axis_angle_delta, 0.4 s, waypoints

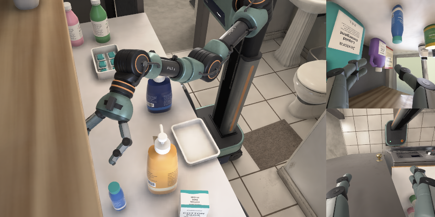R 314 -326 217, 0 0 -100, 0 100 0, 126, tips 0 -75 146, 12 74 147, -12 74 147. L 739 641 208, 56 67 -48, -77 63 -2, 61, tips 0 40 145, 12 -39 146, -12 -39 146. Camera 698 995 762, -20 -60 -77, -95 32 0

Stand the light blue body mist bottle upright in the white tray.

right position: 0.0 0.0 0.0; rotation: 0.44 -0.90 -0.03 0.1
left position: -1.2 -1.5 -4.7; rotation: -0.69 0.68 0.25 12.2; gripper: 6.2; thumb: 0.0 0.0 0.0; index: 0.0 -0.1 0.0; middle: 0.0 -0.1 0.0
